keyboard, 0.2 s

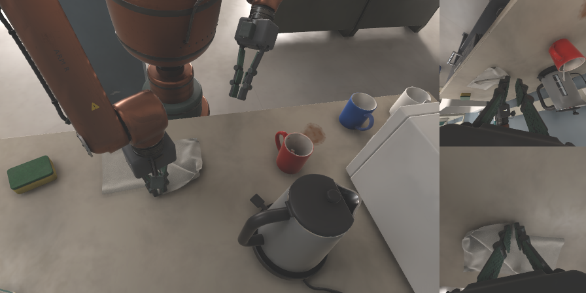R -110 621 317, 0 100 0, -83 0 -56, 12. L 90 492 547, -23 74 -63, 72 -31 -62, 17. Camera 643, 6 81 59, 100 -8 0

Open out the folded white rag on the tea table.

R> x5
